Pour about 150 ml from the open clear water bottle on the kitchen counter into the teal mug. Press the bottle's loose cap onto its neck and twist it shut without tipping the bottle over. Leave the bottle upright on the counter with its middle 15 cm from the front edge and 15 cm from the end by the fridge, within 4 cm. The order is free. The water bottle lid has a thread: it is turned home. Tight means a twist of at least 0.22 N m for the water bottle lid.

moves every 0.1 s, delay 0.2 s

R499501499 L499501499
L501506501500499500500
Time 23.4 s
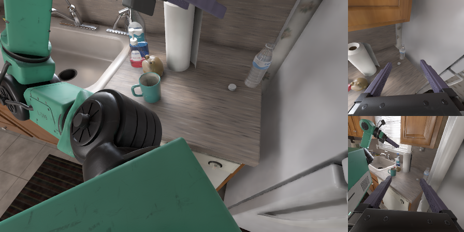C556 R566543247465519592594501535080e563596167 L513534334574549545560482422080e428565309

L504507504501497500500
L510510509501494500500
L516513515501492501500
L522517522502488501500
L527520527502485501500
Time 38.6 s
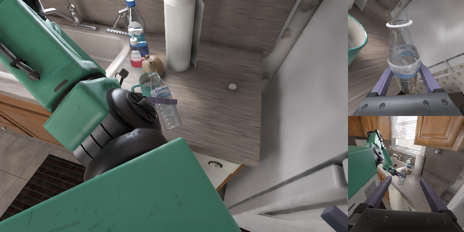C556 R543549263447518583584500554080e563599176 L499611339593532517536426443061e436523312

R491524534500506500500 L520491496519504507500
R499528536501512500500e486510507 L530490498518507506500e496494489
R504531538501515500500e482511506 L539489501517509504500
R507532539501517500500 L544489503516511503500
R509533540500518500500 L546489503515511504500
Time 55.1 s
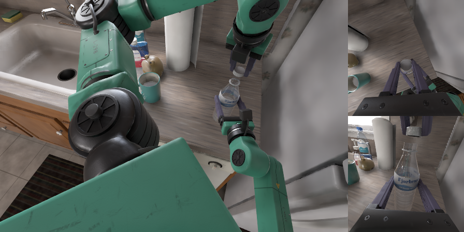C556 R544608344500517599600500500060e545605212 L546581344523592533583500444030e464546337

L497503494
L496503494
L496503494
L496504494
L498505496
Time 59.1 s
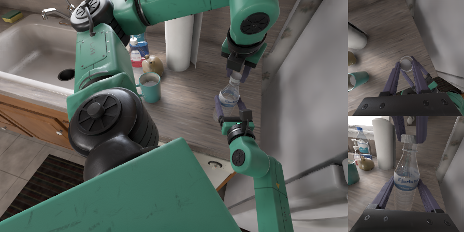C556 R544608344500517599600500500060e546605213 L544584342524591534583499444030e462547337

L499505499
L499501499
L501496501
L502491502
L503491503
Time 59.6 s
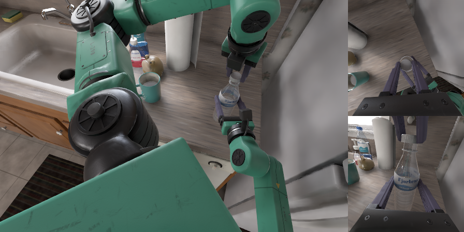C556 R544608344500517598600500500060e545605212 L544583342523592533583500444030e463547337

L504493504
L502497503
L501501500
L500502499
hold
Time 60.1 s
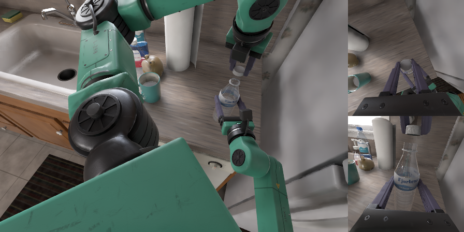C556 R544608344500517599600500500060e545605212 L546581344523592533583500444030e464546337

hold
hold
hold
hold
L498502497
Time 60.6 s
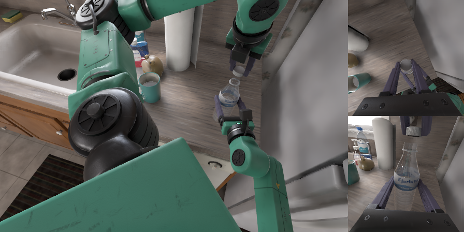C556 R544608344500517599600500500060e545605212 L546581344523592533583500444030e464546337

L497503495
L496503493
L496504492
L497505494
L498506496
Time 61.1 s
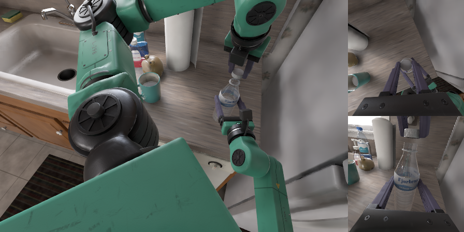C556 R544608344500517599600500500060e545605212 L545582342523592533583500444030e463546337

L499507497
L499507498
L499507498
L500508499
L500507500
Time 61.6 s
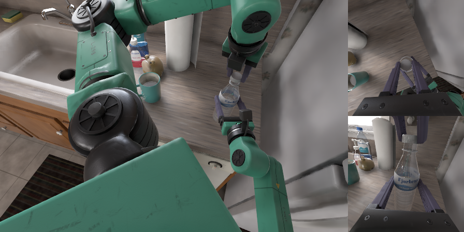C556 R544608344500517599600499500060e545605213 L544584342523591533583499444030e462547337

hold
hold
L499503499500500500518
hold
hold
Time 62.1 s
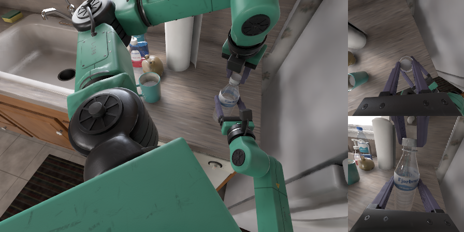C556 R544608344500517598600500500060e545605213 L545585342523592533583500444030e462547337

hold
hold
hold
L499499497498495500500
L499498498492486499500
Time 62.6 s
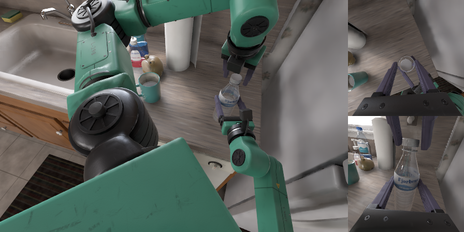C556 R544608344500517599600500500060e545605212 L544586342523592533583500444048e462547337

L499498498485474499500
L499499498480464501500
L499500497479458503500
L499500496481456505500
L499501497485455505500
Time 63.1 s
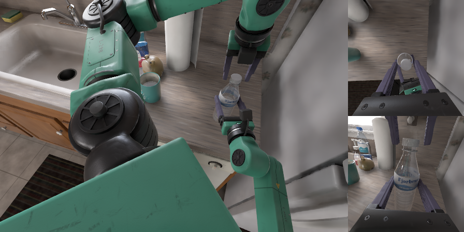C556 R544608344500517599600500500060e545605212 L544585342511598516599491487048e467546338

L499503497491455503500
L498503497497455501500
L498502498500455501500
L499500498500460500500e502497500
L500500498500468500500
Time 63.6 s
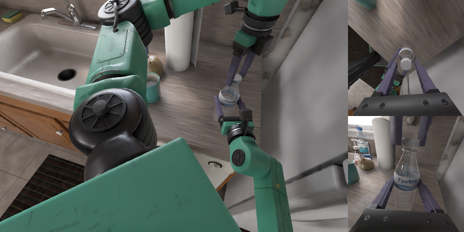C556 R544608344500517599600500500060e545605212 L544586341500600500568500573048e474547339

L500501499500479500460
L500501499500491500460
L499500498501498500460
L499500498501500500490
L499501498500507500490
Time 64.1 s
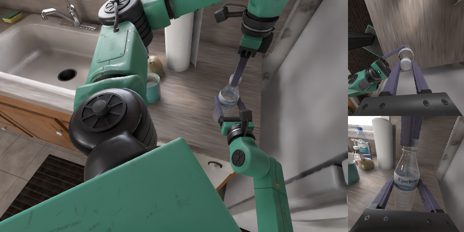C556 R544609344500517599600500500060e545605212 L544586341500600500540500592030e474547339

L499504498500519500490
L499505498500533500500
L499505499500545500500
L500505499500552500500
L499505499501555500500
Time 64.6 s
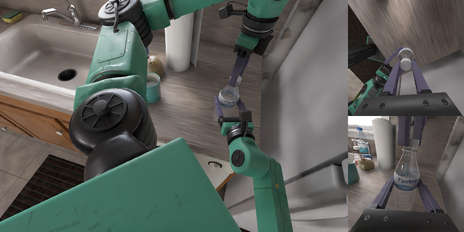C556 R544609344500517599600499500060e545605213 L544587341500600500576500564030e474547339

L499505498501555500500
L499504499500555500500e500497499
L499504499500555500500
L499504499500555500500
L499504498500555500500
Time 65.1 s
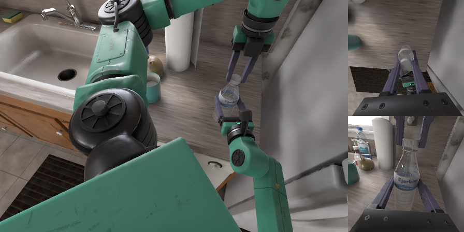C556 R544608344500517599600499500060e545605213 L544586341500600500597500477030e474546339

L499504498500555500500
L499504499500555500500
L499504499500555500500
L499504498500555500500
L499504498500555500500
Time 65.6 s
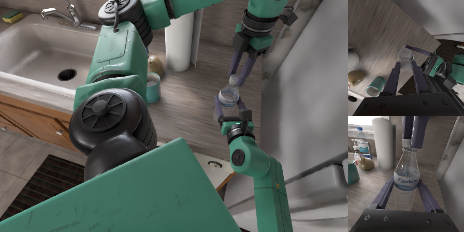C556 R544608344500517599600499500060e545605213 L544587341500600500521500402030e475547339

L499504499500555500500
L499504499500555500500e500496499
L499504499500554500500
L499503499500554500500
L499503499500555500500
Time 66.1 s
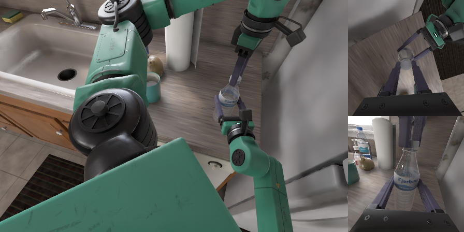C556 R544608344500517599600499500060e545605213 L544586341500600500427500432030e474546339

L499503498500555500500
L499503498501555500500
L499503499501555500500
L499503499500550500500
L499503499500540500500
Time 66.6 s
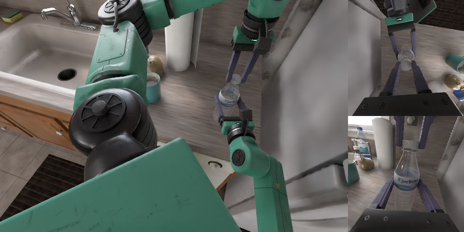C556 R544608344501517599600499499060e544606213 L544587341500600500404500527030e474547339

L499503499500527500500
L498503498500515501500
hold
hold
R499499499500498501500
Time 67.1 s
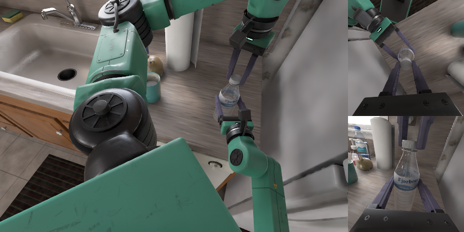C556 R544608344503517599600499498060e542606213 L544587341501600500421501561031e475547339

hold
hold
hold
R499499499500497501520 L498503498500504501525
hold
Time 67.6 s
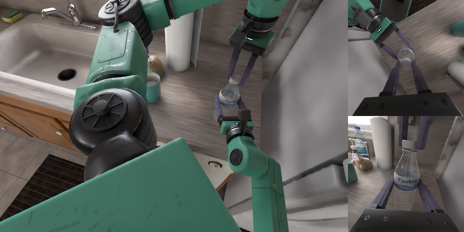C556 R544608344503517598600499497060e542606213 L544587341501600500421501561030e474547339

R498502498500498501500
R498502498
R499501496 L499497498
R499499492 L499491498501500499500
R499497486 L501485499503500498507
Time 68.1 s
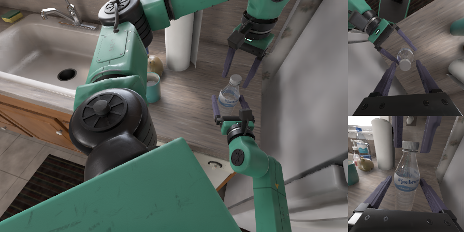C556 R544608344501517599600500499080e544606212 L544587341500600499423500564055e474547339

R500494479 L502479500505500497500
R500491472 L504475501508500494516
R499490467 L506473503513500491500
R499490467 L506474505515500490506
R499491470 L506477505514500490500
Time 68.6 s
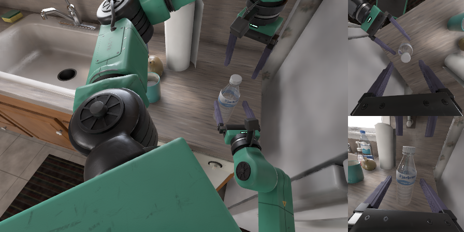C556 R544604334501517599600500499080e542609205 L545577342507599510423499564071e474545339

R499493477 L505483504511500491500
R500496485 L503489502508500494500
R500498491 L502495501505500497500
hold
hold
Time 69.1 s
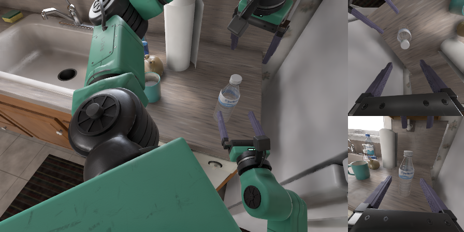C556 R544600321501517599600500499080e539612193 L548567345522593530423498564077e472543339

L499500498
hold
hold
hold
hold
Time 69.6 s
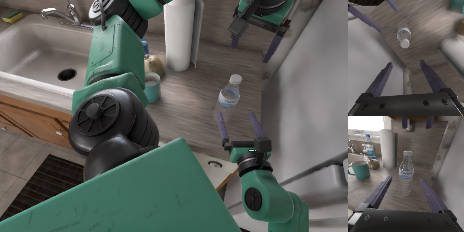C556 R544600321501517599600500499080e539612192 L548566345522593531423498564077e471543339

hold
hold
hold
hold
hold
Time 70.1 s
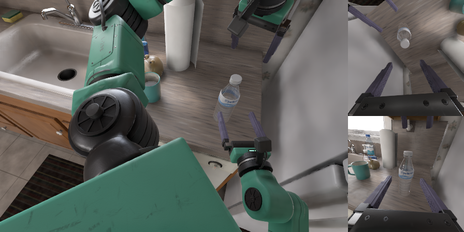C556 R544600321501517599600500499080e539612192 L548566345522593531423498564077e471543339

done
